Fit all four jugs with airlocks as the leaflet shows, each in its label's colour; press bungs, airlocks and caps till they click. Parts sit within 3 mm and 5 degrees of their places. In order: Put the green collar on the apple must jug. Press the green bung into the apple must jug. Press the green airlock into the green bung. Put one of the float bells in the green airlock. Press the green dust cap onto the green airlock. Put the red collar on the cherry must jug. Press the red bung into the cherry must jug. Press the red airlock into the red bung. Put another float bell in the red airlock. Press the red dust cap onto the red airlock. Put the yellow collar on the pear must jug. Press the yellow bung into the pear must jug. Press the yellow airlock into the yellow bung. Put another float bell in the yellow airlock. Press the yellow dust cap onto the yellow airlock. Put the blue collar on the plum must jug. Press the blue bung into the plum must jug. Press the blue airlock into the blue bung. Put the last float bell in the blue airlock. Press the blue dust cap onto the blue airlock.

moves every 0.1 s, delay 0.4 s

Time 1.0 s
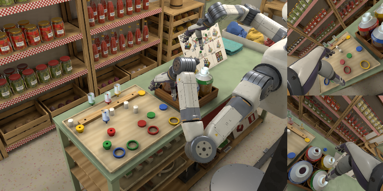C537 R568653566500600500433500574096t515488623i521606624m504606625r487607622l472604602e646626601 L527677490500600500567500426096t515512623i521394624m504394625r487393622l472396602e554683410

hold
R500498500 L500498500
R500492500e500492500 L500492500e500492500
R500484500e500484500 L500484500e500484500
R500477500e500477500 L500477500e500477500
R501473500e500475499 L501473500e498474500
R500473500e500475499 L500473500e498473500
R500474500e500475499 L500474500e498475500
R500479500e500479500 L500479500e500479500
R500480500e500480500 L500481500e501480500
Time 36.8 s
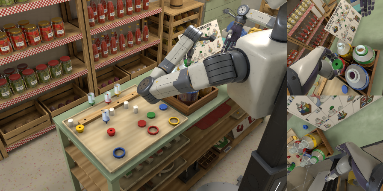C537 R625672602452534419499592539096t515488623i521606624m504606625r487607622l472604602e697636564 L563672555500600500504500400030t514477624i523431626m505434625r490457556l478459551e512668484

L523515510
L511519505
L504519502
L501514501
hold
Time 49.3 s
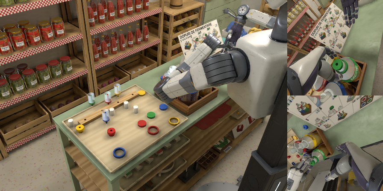C537 R625672602452533419498592539096t515488623i521606624m504606625r487607622l472604602e697636564 L589686565503600501503501400064t515493624i524413625m506414625r490460566l478461560e530675493

L468484495499496500500
L458493493499495501500
L453500492499495501500
L451501492500495501500
L451502493500495501500
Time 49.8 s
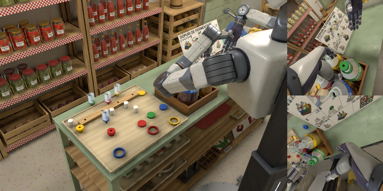C537 R625672602452533419498592539096t515488623i521606624m504606625r487607622l472604602e697636564 L585674564503600502504502400064t515493624i524413625m506414625r490460566l478461560e528670497

L450502494499495501500
L450502494499495501500e474493473
L449502495499495500500
L450503495500494500500
L451503494500494501500
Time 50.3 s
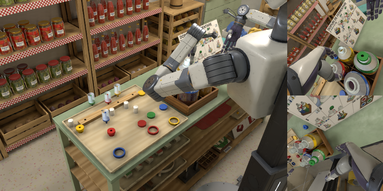C537 R625672602452533419498592539096t515488623i521606624m504606625r487607622l472604602e697636564 L562672561501600501513501401064t515493624i524413625m506414625r490460566l478461560e516669487

L452505493500494501500
L452508493500494501500
L451510492500493500500
L452511491500492500500
L452510492500492500500
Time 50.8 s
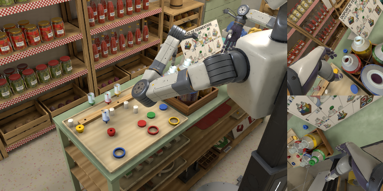C537 R625672602452533419498592539096t515488623i521606624m504606625r487607622l472604602e697636564 L537673559501600500522500403064t515493624i524413625m506414625r490460566l478461560e504666473

L452510492500492500500
L452510491500492501500
L452511490500492501500
L452512490500492500500
L452512491500492500500
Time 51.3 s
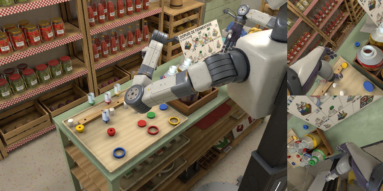C537 R625672602452533419498592539096t515488623i521606624m504606625r487607622l472604602e697636564 L512678556500600500534500406064t515493624i524413625m506414625r490460566l478461560e498664460

L453512491500492500500
L454512491500493501500
L453512491500492501500
L454512491500492500500
L453511491500492500500e497494497
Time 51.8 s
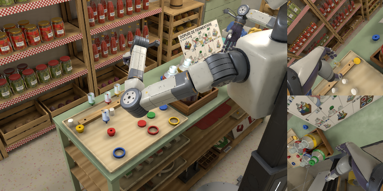C537 R625672602452533419498592539096t515488623i521606624m504606625r487607622l472604602e697636564 L488684551500600500547500412064t515493624i524413625m506414625r490460566l478461560e495661451

L452510491500492501500
L451510491500492501500
L452511492501492500500
L453511492501493500500
L453512492500493501500
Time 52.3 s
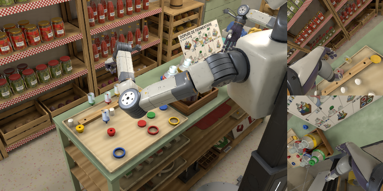C537 R625672602452533419498592539096t515488623i521606624m504606625r487607622l472604602e697636564 L464690547501600500558499419064t515493624i524413625m506414625r490460566l478461560e493659448

L458518492500494501500
L464525492500496501500
L476530494
L487529497
L495526499
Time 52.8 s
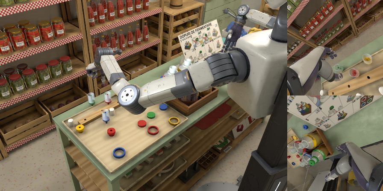C537 R625672602452534419499592539096t515488623i521606624m504606625r487607622l472604602e697636564 L440695543501600500568500427064t515493624i524413625m506414625r490460566l478461560e492657452

L498521500
L500512501
hold
hold
hold
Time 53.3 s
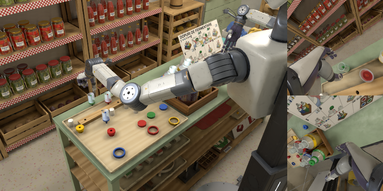C537 R625672602452534419499592539096t515488623i521606624m504606625r487607622l472604602e697636564 L428708541500600500571500429064t515493624i524413625m506414625r490460566l478461560e494658457

L499504499
L498508498
L498513498
L498515499
L499517500
L499517501
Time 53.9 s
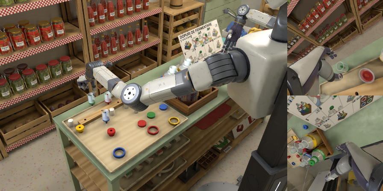C537 R625672602452533419498592539096t515488623i521606624m504606625r487607622l472604602e697636564 L428712541500600500571500429064t515493624i524413625m506414625r490460566l478461560e495660458

L499515500
L500513500
L501510500
L501508500
hold
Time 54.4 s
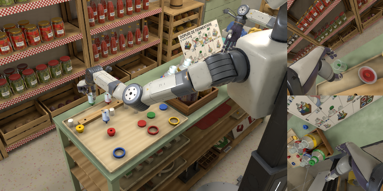C537 R625672602452533419498592539096t515488623i521606624m504606625r487607622l472604602e697636564 L427719541500600500571500429064t515493624i524413625m506414625r490460566l478461560e496661461

hold
hold
Lt500494500i500505500m500505500
hold
Lt500494500i500505500m500505500
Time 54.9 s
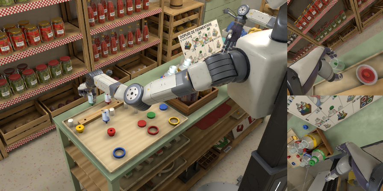C537 R625672602452533419498592539096t515488623i521606624m504606625r487607622l472604602e697636564 L427724541500600500571500429064t515493624i524413625m506414625r490460566l478461560e498662462

Lt500495500i500505500m500505500
Lt500496500i500505500m500505500
Lt500496500i500505500m500505500
Lt500496500i500505500m500505500
Lt500496500i500505500m500505500
Li500505500m500504500
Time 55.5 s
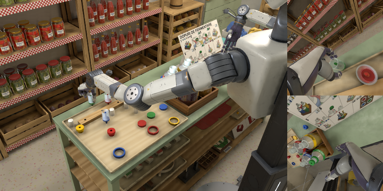C537 R625672602452533419498592539096t515488623i521606624m504606625r487607622l472604602e697636564 L427724541500600500571500429052t515487624i524419625m506419625r490460566l478461560e498662462

Lt500496500i500505500m500505500
Li500505500m500504500
Lt500496500i500505500m500504500
Lt500501500i500501500m500504500
Lm500504500
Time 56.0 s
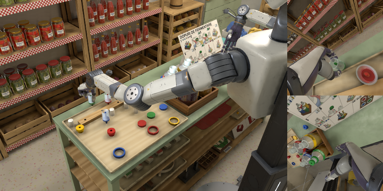C537 R625672602452533419498592539096t515488623i521606624m504606625r487607622l472604602e697636564 L427724541500600500571500429039t515481624i524427625m506427625r490460566l478461560e498662462

Lm500504500
Lm500505500
Lm500505500
Lt500495499i500503499m500500499l501500499
Lt501489499i499505499m500501499r500500498l501500498
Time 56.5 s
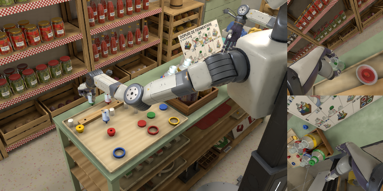C537 R625672602452533419498592539096t515488623i521606624m504606625r487607622l472604602e697636564 L427724541500600500571500429033t515480624i524430626m506433625r490460566l478461560e498662462

Lt501483497i499508498m500504497r500500497l501500497
Lt502479495i499510497m500509496
Lt502476493i498513496m500511495r500500497l501500497
Lt502473492i498514496m499512495r500500497
Lt502474492l500500498
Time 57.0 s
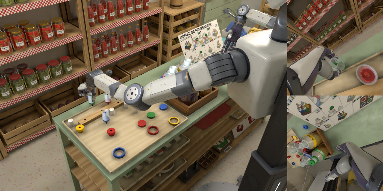C537 R625672602452533419498592539096t515488623i521606624m504606625r487607622l472604602e697636564 L427724541500600500571500429031t515480624i524432625m506435625r490460565l479461559e498662462

Lr500500497l500500498
Ll500500498
hold
L500499500i498515496r500499498l500499498
L500494500
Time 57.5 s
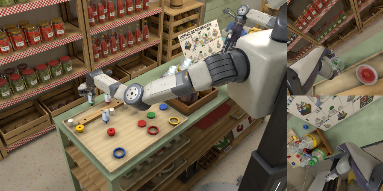C537 R625672602452533419498592539096t515488623i521606624m504606625r487607622l472604602e697636564 L427724541500600500571500429028t515477624i524432625m506436624r490460561l479461555e498662462

L500487499
L501478499r500499499l500499499
L501470499
L501461499
L501455498r499499499l500499499
L502453499e489484489
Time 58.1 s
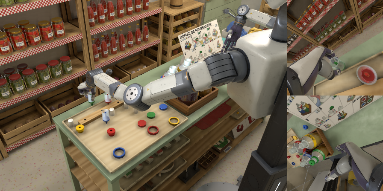C537 R625672602452533419498592539096t515488623i521606624m504606625r487607622l472604602e697636564 L427722541500600500571500429028t515477624i524432625m505436624r490459558l479460552e497662461

L505453500
L513460502500502499500t503471491i497517495m500513495r500499499
L523468504500504499500
L534476506500506500500
L541481507500507500500t504468489i498519494m500515494
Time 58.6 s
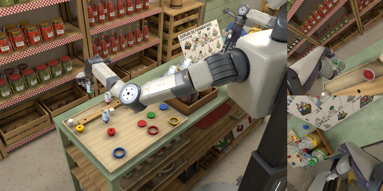C537 R625672602452533419498592539096t515488623i521606624m504606625r487607622l472604602e697636564 L428702540499600500571500429028t515477624i524432625m505436624r490458556l478458551e493657455

L545486508500507499500t504464486i498521493m500516492
L546486508500507499500
L547487509500507500500
L547486510499507500500t505464486i496520493
L546486510499507499500
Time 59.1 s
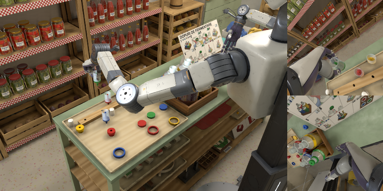C537 R625672602452533419498592539096t515488623i521606624m504606625r487607622l472604602e697636564 L441687542499600500566501425027t514477624i524432625m505437625r490457556l478458551e491654449

L546486510500508499500
L544487509500508499500
L545487508500508499500
L544487508500507500500
L546487508500507500500
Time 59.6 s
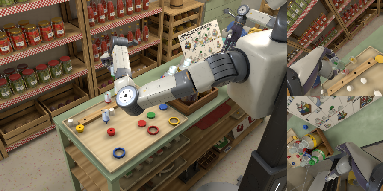C537 R625672602452533419498592539096t515488623i521606624m504606625r487607622l472604602e697636564 L465680546499600500556500417027t513476624i525432625m506436625r490457556l478458551e491655447

L546486508500507500500t507464486
L546486508500508499500
L546486509500508499500
L546488509499507499500t505467488i497519493m500514493
L546490508500507499500t504471490i497517494m500512494
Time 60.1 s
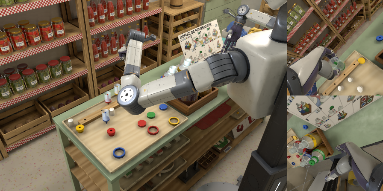C537 R625672602452533419498592539096t515488623i521606624m504606625r487607622l472604602e697636564 L487673549499600500545501411027t513476624i524432625m506436625r490457556l478458551e492657451

L547492507500507499500t505469489i497518494m500513494e507502521
L548495506500507499500t504473491i497516495m500511495
L547495507501507499500t504475493i497515496m500510496
L547497507501507499500t503475492
L548496508501507499500t503473491i498517495m500511495
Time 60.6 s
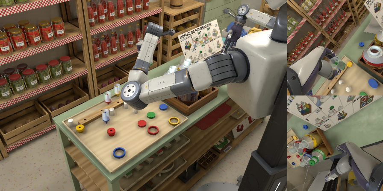C537 R625672602452533419498592539096t515488623i521606624m504606625r487607622l472604602e697636564 L511667553500600500533500406027t515477624i524432625m506437625r490457556l478458551e495659461

L547496508500507499500
L548496508500507499500
L548496506500507499500
L549496505501507498500
L549497505501507498500
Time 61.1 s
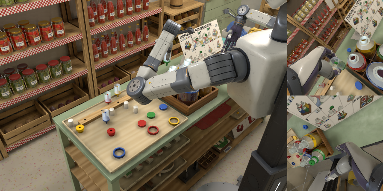C537 R625672602452533419498592539096t515488623i521606624m504606625r487607622l472604602e697636564 L535665556501600501522501402027t516476624i524431625m506437625r490457556l478458551e501661473

L549498506501507499500
L547498508500505500500
L546500509500504499500
L545502511
L542505512
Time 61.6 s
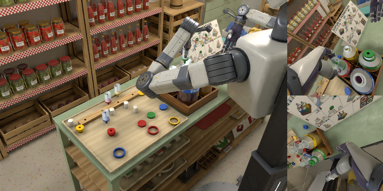C537 R625672602452533419498592539096t515488623i521606624m504606625r487607622l472604602e697636564 L559663559504600502510502400027t516476624i525432625m507437625r490457556l478458551e511663487

L531510510
L519516506t501474492
L509518502
L504515501
L502509500
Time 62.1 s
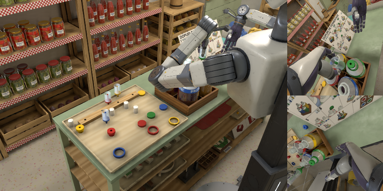C537 R625672602452533419498592539096t515488623i521606624m504606625r487607622l472604602e697636564 L582663563504600502504501400027t516476624i525432625m507437625r490457556l478458551e525664500

hold
hold
hold
hold
Lt504473492m499511496
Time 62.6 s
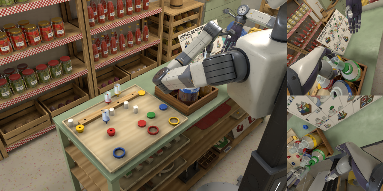C537 R625672602452534419498592539096t515488623i521606624m504606625r487607622l472604602e697636564 L588670564504600502504502400027t515477624i525432625m507437625r490457556l478458551e528667500

L499500501
L498500503
L498501502
L499501501
L500502500
L501503500
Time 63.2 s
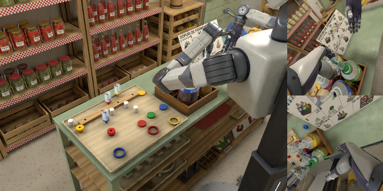C537 R625672602452533419498592539096t515488623i521606624m504606625r487607622l472604602e697636564 L588670565505600502504502400027t515477624i525432625m506437625r490457556l478458551e528667500

L501503499
L500503500
L499503500
L499504500
L500504500
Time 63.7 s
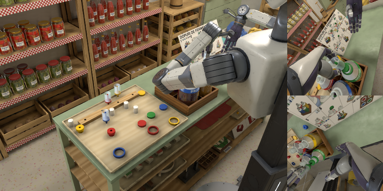C537 R625672602452533419498592539096t515488623i521606624m504606625r487607622l472604602e697636564 L588671565505600502504502400027t515477624i525432625m506437625r490457556l478458551e528667499

L500503500
L500502500
L500502500
L500502500
hold
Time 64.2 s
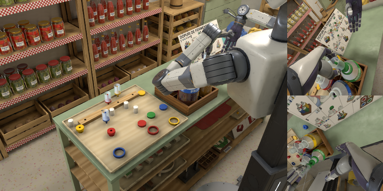C537 R625672602452533419498592539096t515488623i521606624m504606625r487607622l472604602e697636564 L588673565505600502504502400027t515477624i525432625m506437625r490457556l478458551e528668499

hold
hold
hold
L500501499
hold
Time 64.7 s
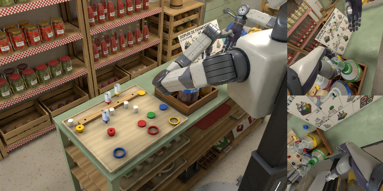C537 R625672602452533419498592539096t515488623i521606624m504606625r487607622l472604602e697636564 L588674565505600502504502400027t515477624i525432625m506437625r490457556l478458551e528669498

L500502500
Lt504475492m500509496
L500502500
L500502500
L500503500
hold
L501502500e497498501
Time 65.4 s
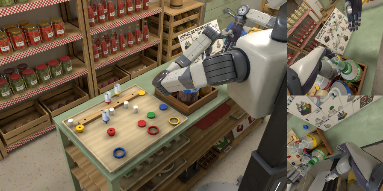C537 R625672602452533419498592539096t515488623i521606624m504606625r487607622l472604602e697636564 L587674565505600502504502400027t515477624i525432625m506437625r490457556l478458551e528669498

L501502500
L500503500
L500503500t503471491i496518494m499511496
L500503500t504467488i496520493m499512495
L500504500t504464486i496522492m499514494
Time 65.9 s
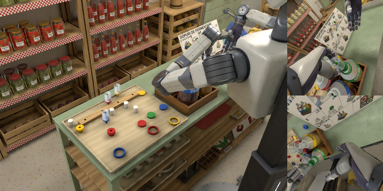C537 R625672602452533419498592539096t515488623i521606624m504606625r487607622l472604602e697636564 L588675565505600502504502400027t516477624i525432625m506437625r490457556l478458551e527669498

hold
L500505500
L500506500
L500506501
L500507501
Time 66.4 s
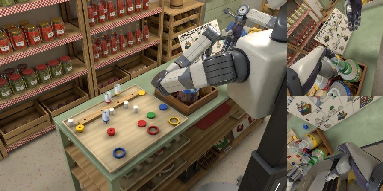C537 R625672602452534419498592539096t515488623i521606624m504606625r487607622l472604602e697636564 L588676565505600502504502400027t515476624i523432625m505437624r490457556l478458551e527669497

L500508500
L500509500
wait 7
L500507501
L500506501
L500505501
L500503501t503465486m501514494
L500502501
L500501500
L500500500
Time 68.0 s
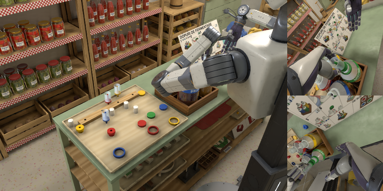C537 R625672602452534419498592539096t515488623i521606624m504606625r487607622l472604602e697636564 L588676565505600503504502400027t515476624i523432625m505437624r490457556l478458551e527669497

hold
hold
L500499500
hold
hold
hold
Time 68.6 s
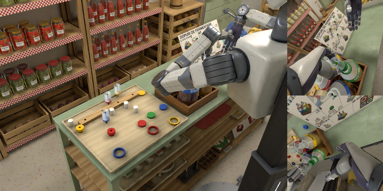C537 R625672602452533419498592539096t515488623i521606624m504606625r487607622l472604602e697636564 L588676565504600502504502400027t515476624i523432625m506437625r490457556l478458551e527669498

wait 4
Lt501482495i499512497m500507497
Lt501500500i500501500m500501500
Lt500502500i500498500m500498500
Lt500504500i499496500m500495500
Lt500508500i499490500m500486500r500501502l500501501
Lt500514500i499484500m500479500r500502506l501503503
Lt500509500i500490500m500485500r500501504l500501504
Lt500504500m500493500r500503504l500501503
Lt500499500r500501505l501501506
Lm500501500l501501505
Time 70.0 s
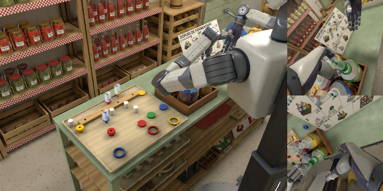C537 R625672602452533419498592539096t515488623i521606624m504606625r487607622l472604602e697636564 L588675565505600502504502400037t515481624i523427626m506431625r490457556l478458551e527669498

Li500501500
Lr500500502
hold
Lr500500501
hold
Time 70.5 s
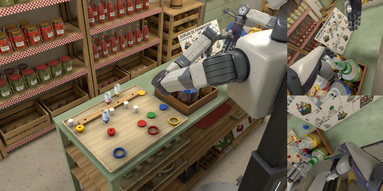C537 R625672602452533419498592539096t515488623i521606624m504606625r487607622l472604602e697636564 L588675565505600502504502400057t515489624i523417626m506417625r490460564l479461558e527669498

L500499500
L500493500
L500486500
L500478499
L499473498500500501500
L492471497
L484473494
L471483490499500501500
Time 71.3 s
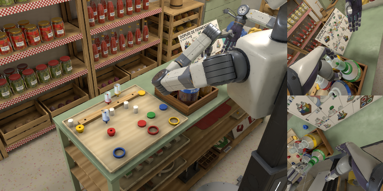C537 R625672602452533419498592539096t515488623i521606624m504606625r487607622l472604602e697636564 L588673565505600502504502400057t515489624i523418626m506417625r490460566l479461559e527668499

L461494487
L454502485499500502500
L452504485
L454505485499500502500
L455506485
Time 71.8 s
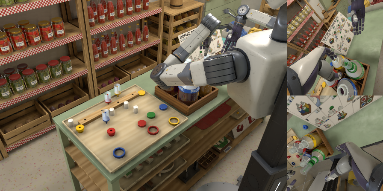C537 R625672602452533419498592539096t515488623i521606624m504606625r487607622l472604602e697636564 L582660563503600502504502400057t515489624i523418626m506417625r490460566l479461559e524662501

L455508484499500502500
L454511483
L456515481
L459519480
L461521479
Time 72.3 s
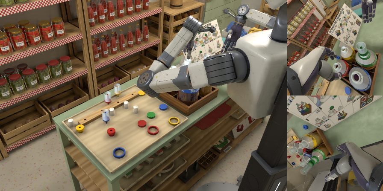C537 R625672602452533419498592539096t515488623i521606624m504606625r487607622l472604602e697636564 L558662556501600501504501400057t515489624i523418626m506417625r490460566l479461559e509663486

L461521480
L461522481
L460523481e488487449
L460523480
L459522479
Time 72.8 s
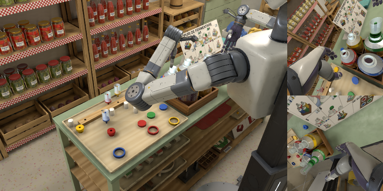C537 R625672602452533419498592539096t515488623i521606624m504606625r487607622l472604602e697636564 L536670546499600500504500400056t515489624i523418626m506417625r490460566l479461559e498663462

L459523480
L460524481
L462526481
L465527480
L470531483
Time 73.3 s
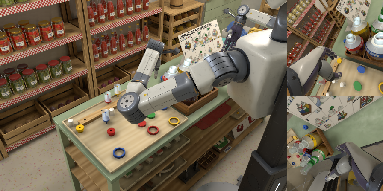C537 R625672602452533419498592539096t515488623i521606624m504606625r487607622l472604602e697636564 L516681537499600500504500400056t515489624i523418626m506417625r490460566l479461559e492657437

L475537487
L481543492
L486544495
L493541498
L498535499
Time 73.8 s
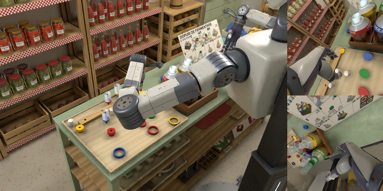C537 R625672602452533419498592539096t515488623i521606624m504606625r487607622l472604602e697636564 L497694528499600500503500400056t515489624i523418626m506417625r490460566l479461559e491647422

L501527500
L501520500
L500511500
L500505500
hold
